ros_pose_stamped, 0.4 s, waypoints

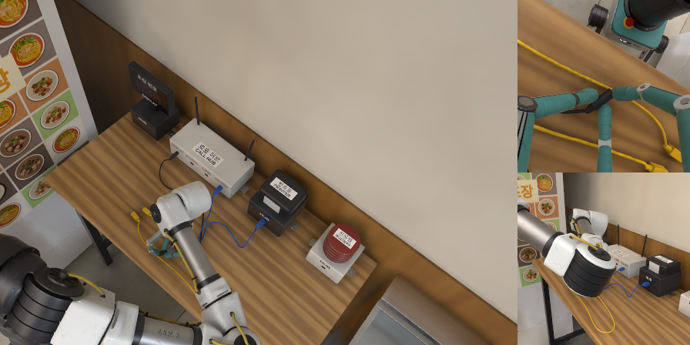R 339 -202 30, -23 20 -95, 20 97 16, 15, tips 0 -14 202, 16 9 200, -7 6 200. Base. Camera -18 -569 1335, 48 18 -86, 49 -86 10
pose: {position: {x: 0.3387, y: -0.2017, z: 0.0299}, orientation: {x: -0.089, y: -0.984, z: -0.092, w: 0.124}}
gripper: {position: 0.0145}
thumb: {thumb_x: 0.0000, thumb_y: -0.0136, thumb_z: 0.2016}
index: {index_x: 0.0156, index_y: 0.0091, index_z: 0.1997}
middle: {middle_x: -0.0073, middle_y: 0.0058, middle_z: 0.2004}
base: {forward: 0.0000, left: 0.0000, turn_left: 0.000}

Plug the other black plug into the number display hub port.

pose: {position: {x: 0.3395, y: -0.2013, z: 0.0408}, orientation: {x: -0.088, y: -0.984, z: -0.093, w: 0.125}}
gripper: {position: 0.0003}
thumb: {thumb_x: 0.0000, thumb_y: -0.0077, thumb_z: 0.1978}
index: {index_x: 0.0150, index_y: 0.0089, index_z: 0.1996}
middle: {middle_x: -0.0010, middle_y: -0.0001, middle_z: 0.1978}
